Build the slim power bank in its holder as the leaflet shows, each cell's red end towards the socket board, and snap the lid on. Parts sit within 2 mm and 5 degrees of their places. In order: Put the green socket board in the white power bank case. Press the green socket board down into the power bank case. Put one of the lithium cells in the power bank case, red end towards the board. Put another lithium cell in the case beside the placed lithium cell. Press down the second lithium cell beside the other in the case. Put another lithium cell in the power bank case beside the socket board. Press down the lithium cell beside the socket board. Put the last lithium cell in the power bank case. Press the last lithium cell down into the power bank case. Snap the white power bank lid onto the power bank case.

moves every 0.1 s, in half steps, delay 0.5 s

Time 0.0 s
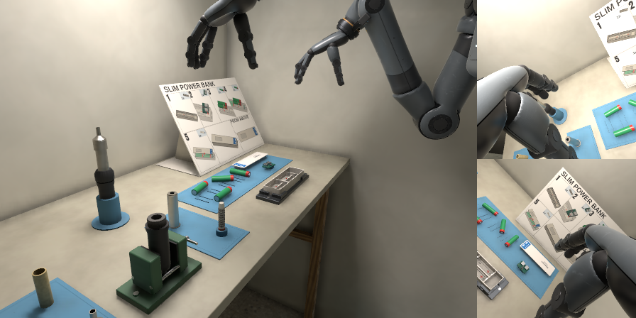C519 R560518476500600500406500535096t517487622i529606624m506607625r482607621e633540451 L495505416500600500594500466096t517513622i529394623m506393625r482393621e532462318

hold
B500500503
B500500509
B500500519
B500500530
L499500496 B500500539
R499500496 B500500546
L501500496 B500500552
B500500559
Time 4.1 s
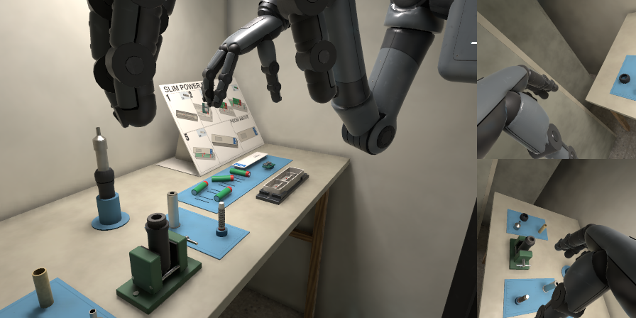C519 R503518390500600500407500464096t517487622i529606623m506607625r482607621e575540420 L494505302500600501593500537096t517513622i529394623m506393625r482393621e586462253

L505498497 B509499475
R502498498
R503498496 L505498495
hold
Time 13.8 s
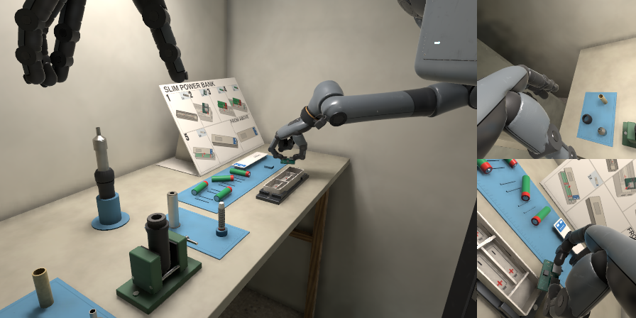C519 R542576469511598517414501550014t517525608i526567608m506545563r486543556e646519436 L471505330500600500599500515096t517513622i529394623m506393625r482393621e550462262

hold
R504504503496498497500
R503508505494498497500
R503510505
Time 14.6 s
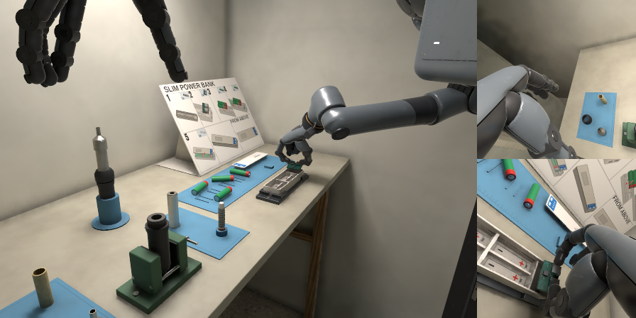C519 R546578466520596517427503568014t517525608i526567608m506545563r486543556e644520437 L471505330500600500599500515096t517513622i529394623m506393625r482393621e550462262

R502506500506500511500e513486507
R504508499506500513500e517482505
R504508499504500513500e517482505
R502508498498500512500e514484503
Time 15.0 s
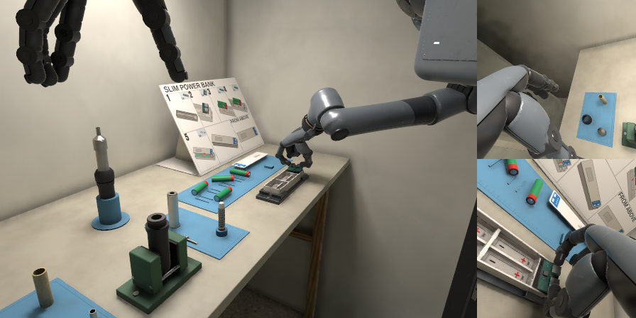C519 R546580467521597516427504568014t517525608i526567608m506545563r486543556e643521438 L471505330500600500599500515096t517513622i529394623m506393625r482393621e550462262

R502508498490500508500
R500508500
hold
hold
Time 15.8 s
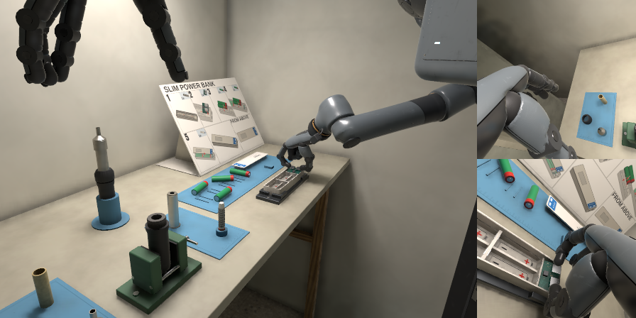C519 R546582466508598516427495568014t516525607i526567609m506545563r486543556e648516439 L471505330500600500599500515096t517513622i529394623m506393625r482393621e550462262

Rt503513495i499488495
Rt501506498i499495498
Rt500499500i500501500
hold
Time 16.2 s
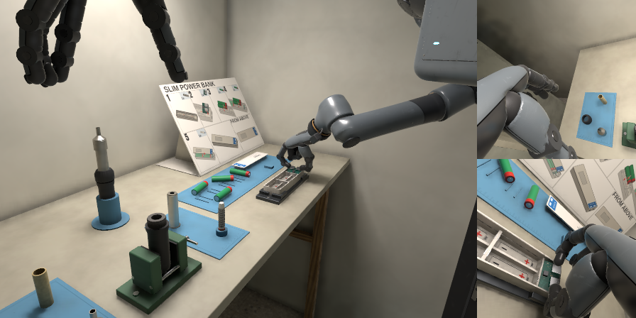C519 R546582466509598515427496568014t516525608i526567609m506545563r486543556e648516439 L471505330500600500599500515096t517513622i529394623m506393625r482393621e550462262

Rt500497500i500502500
Ri500503500
Rt500497500
hold
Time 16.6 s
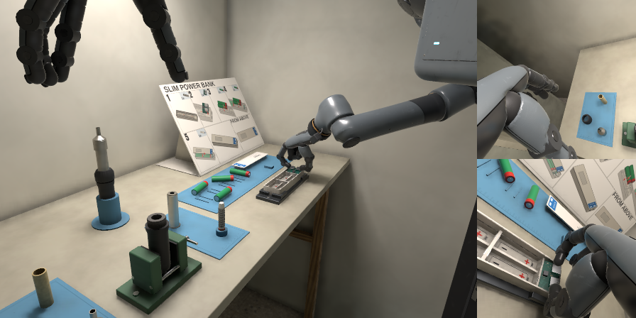C519 R546582466509598515427496568014t516525607i526568609m506545563r486543556e648516439 L471505330500600500599500515096t517513622i529394623m506393625r482393621e550462262

hold
Rt500499501
hold
R500494500
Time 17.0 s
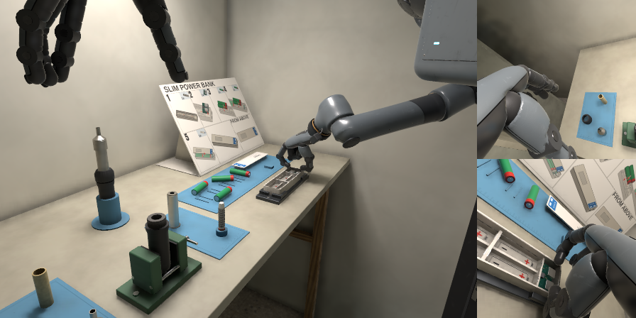C519 R546582466509598515427496568018t516523607i526570609m506545563r486543556e648516439 L471505330500600500599500515096t517513622i529394623m506393625r482393621e550462262

R502488500t500497500i500502500
R515484495490500498500t501492500i501507500m500499505r500498504
R531480486478502498500t501488507i501512507m500498507r500499505
R539474479472502497500t500486513i501513514m500498508r500500506
R539474479470502496500t500490512i500508512m500500506r500499506
R525482485480502496500t500494507i500503506m500501505
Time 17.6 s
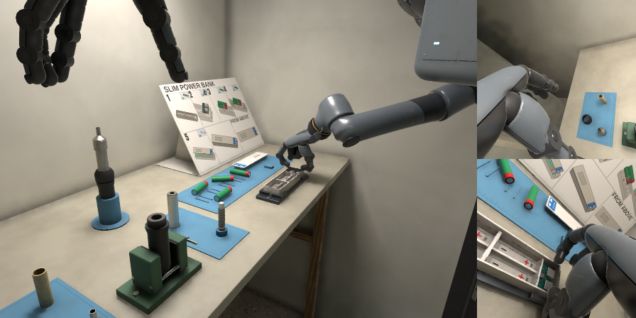C519 R546581466508598515427496568020t516521608i526571609m506545563r486543556e648515439 L471505330500600500599500515096t517513622i529394623m506393625r482393621e550462262

R509492494i500503502r500498504
hold
Rt500499501
hold
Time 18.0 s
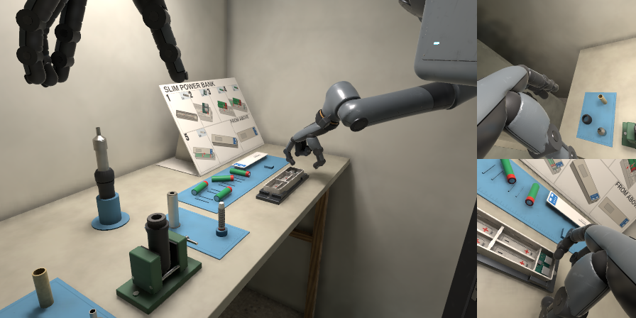C519 R554576462511599496428511569041t516506619i527586621m506543571r487542563e655507440 L471505330500600500599500515096t517513622i529394623m506393625r482393621e550462262

R500506500498498500500
R496512499
R496516499
R498518500
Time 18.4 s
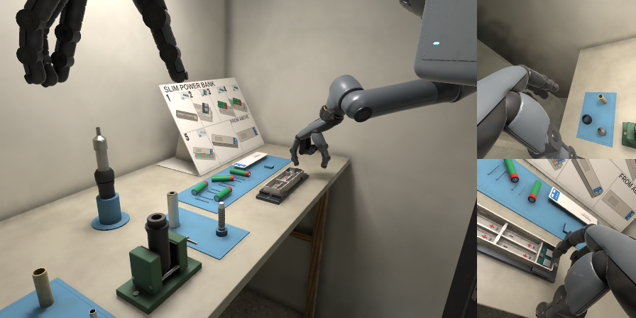C519 R555575461512599493428513569045t517505622i527589623m506544574r487540566e655506440 L471505330500600500599500515096t517513622i529394623m506393625r482393621e550462262

R498518500
R500516500
R500512500
R500508500
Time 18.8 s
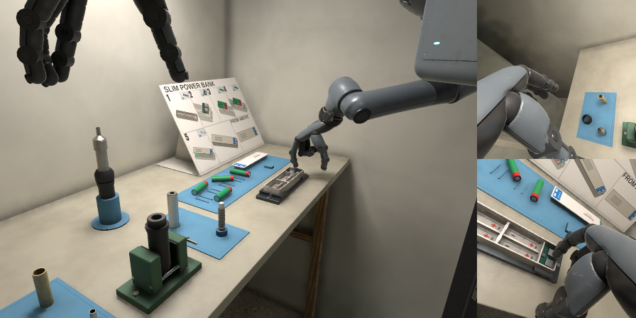C519 R555577461512599492428514568046t517504623i527589623m506544574r487540567e655507440 L471505330500600500599500515096t517513622i529394623m506393625r482393621e550462262

R498508500
hold
R500508500
Ri500504501
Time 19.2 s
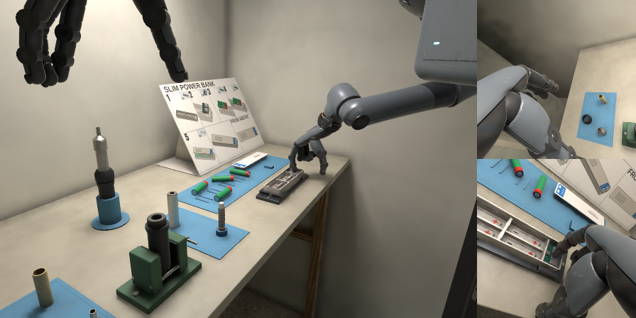C519 R554580460512599493428514568045t517504623i527588623m506544574r487540567e654508440 L471505330500600500599500515096t517513622i529394623m506393625r482393621e550462262

hold
Ri500505500
hold
R498502502i500506500
R491496502498502498500t500501499i500503498e494504511
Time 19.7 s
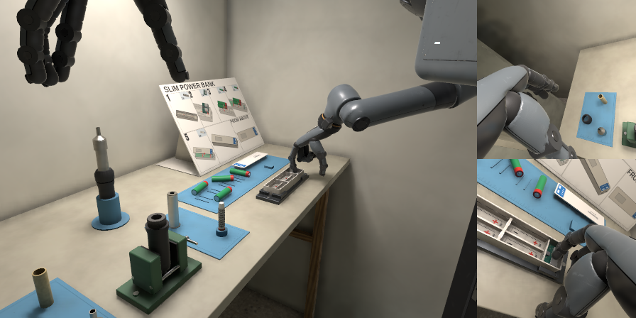C519 R554581461511599493428513568044t517504623i527586623m506544574r487540567e654508439 L471505330500600500599500515096t517513622i529394623m506393625r482393621e550462262

R475488505500506500500t501505493i500495490e481520515
R454480507500510500500t501511485i500491485e467538514
R433478509502516500500t500511487i499489488e442560513
R416480512502524502500t500510491i499490494e420576511
R405484504504530503500t500510497i499490498e402584501
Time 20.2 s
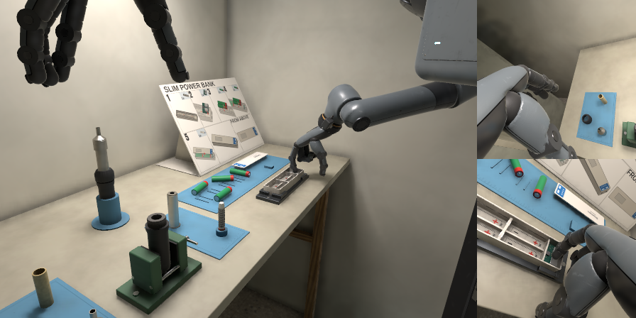C519 R554580460512599493428513568045t517504623i527586624m506544574r487540567e653508440 L471505330500600500599500515096t517513622i529394623m506393625r482393621e550462262

R402488489506536503500t500506499i499495500e388580491
R400492479506540503500i500496500e379572481
R399496472505542505500e372556496
R398504478506542503500t500501500i500498500e371540502
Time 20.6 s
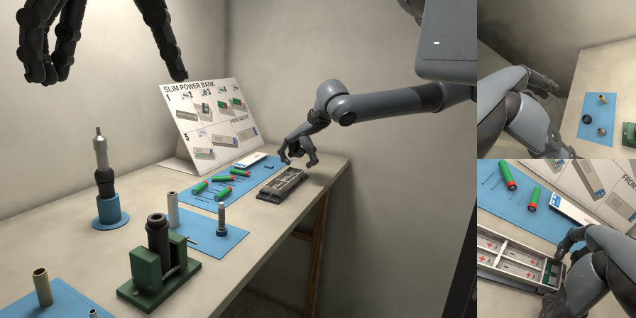C519 R542577462510599492435512575028t517515609i527576610m506544574r487540567e641521443 L471505330500600500599500515096t517513622i529394623m506393625r482393621e550462262

R398510489507538503500t500502500e372530488
R403518494507536503500t500501500e378518477
R413524495506534501500t500503499i500496498m500500499r500500499e391508475
R433524497504530501500t500501500i500499500m500500501r500501500e415498488
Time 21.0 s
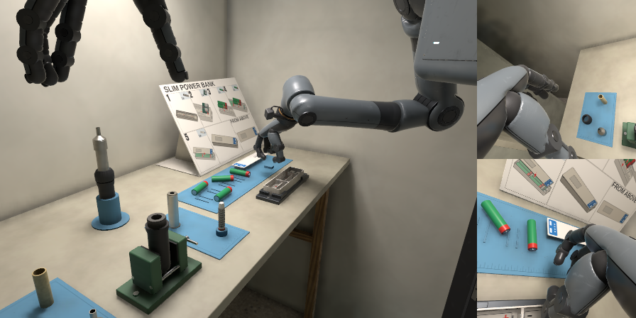C519 R520574459505600493459509591017t517523608i526568609m506544574r487540567e615536440 L471505330500600500599500515096t517513622i529394623m506393625r482393621e550462262

R458522498504524503500i500501500e440492503
R480516500504516503500m500500501r500500501e468494506
R494510501502510500500
R500506500
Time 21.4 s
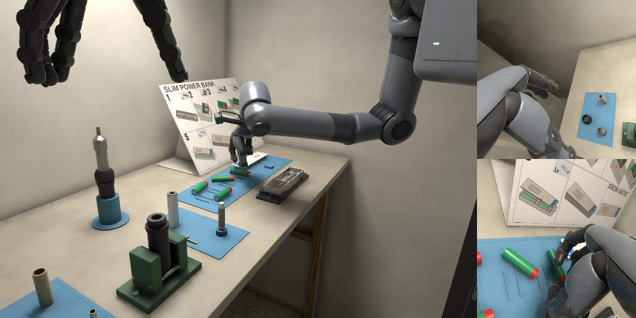C519 R499578457502600497487503599014t517524608i526567609m506544574r487540567e588541436 L471505330500600500599500515096t517513622i529394623m506393625r482393621e550462262

hold
hold
hold
R502492502 L500500500
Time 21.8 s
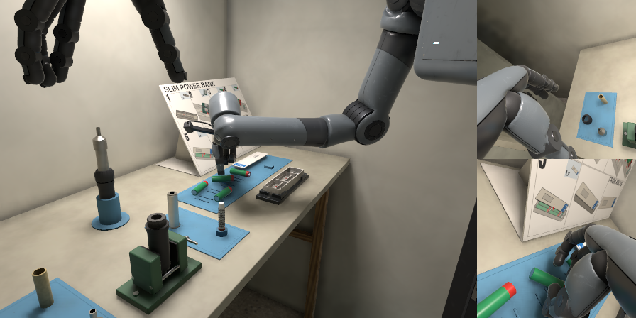C519 R490582456500600500504500600013t517525608i526567609m506544575r487540567e579540436 L471505330500600500599500515096t517513622i529394623m506393625r482393621e550462262

R504486503
R507486505
R509490508500498502500
R510498510
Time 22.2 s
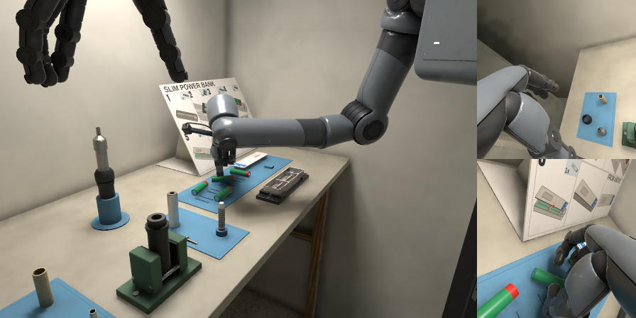C519 R490582456501600500505500600014t517525608i526567609m506544575r487540567e579540436 L471505330500600500599500515096t517513622i529394623m506393625r482393621e550462262

R510504510500498500500
R507508507
R504508503
R502506500
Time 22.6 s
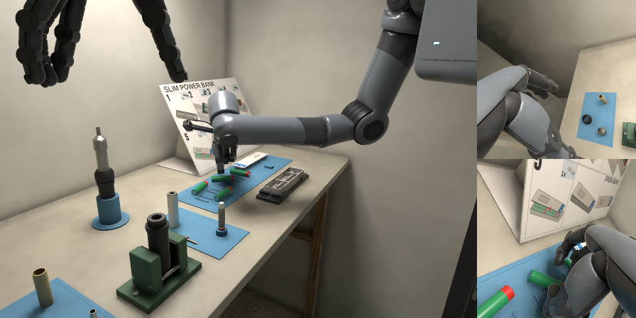C519 R491580457500600500505500600014t517525608i526567609m506544575r487540567e580540437 L471505330500600500599500515096t517513622i529394623m506393625r482393621e550462262

hold
hold
hold
R500506500
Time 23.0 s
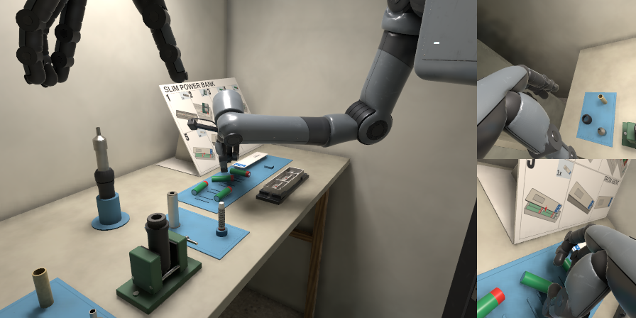C519 R493581459500600499504501600014t517525608i526567609m506544575r487540567e582540437 L471505330500600500599500515096t517513622i529394623m506393625r482393621e550462262

R500514500
R502520500
R504522501
R502520500
R500516498t500503500i500497500
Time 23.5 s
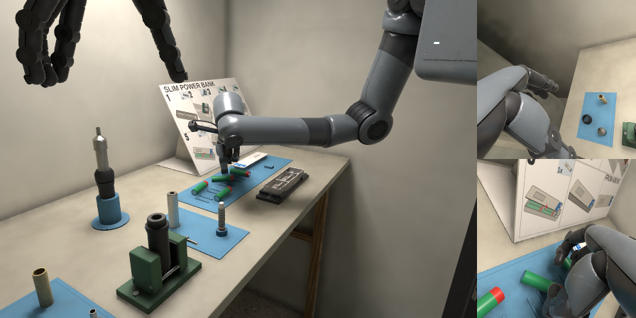C519 R493582459500600499504501600014t517525608i526567609m506544575r487540567e582540437 L471505330500600500599500515096t517513622i529394623m506393625r482393621e550462262

R500512498t500505500i500495500
R500510498
Rt500499500i500500499
Rt500500499i500500499m500500499r500500499
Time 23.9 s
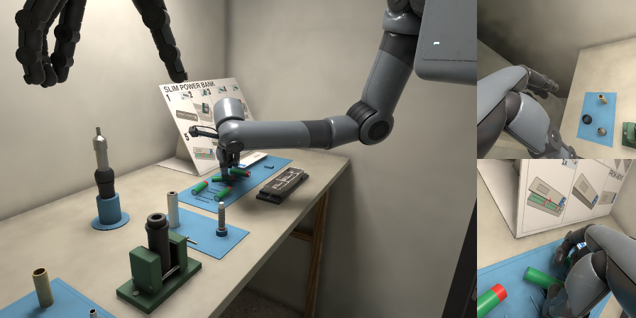C519 R493586459500600500504500600014t517525608i526567609m506544575r487540567e583540437 L471505330500600500599500515096t517513622i529394623m506393625r482393621e550462262

Rt500502498i500498498m500500497r500500497
Rt501506498i500494498
Rt501506498m500500497r500500497
Rt501506499i500495499m500500497r500500497
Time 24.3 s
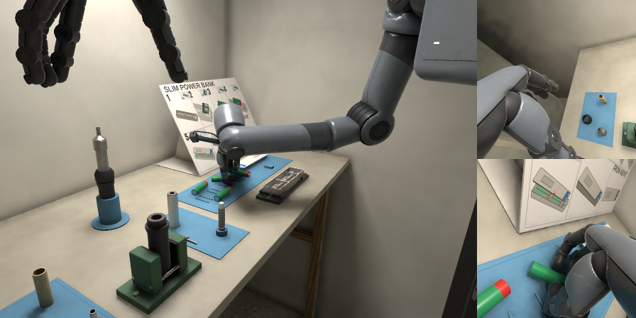C519 R493588458500600500504500600008t517529608i525563609m506544575r487540567e583540436 L471505330500600500599500515096t517513622i529394623m506393625r482393621e550462262

Rm500500497r500500497
Rt500506498i499495498m500500497r500500497
Rt500507498m500500497r500500497
Ri500494498m500500497
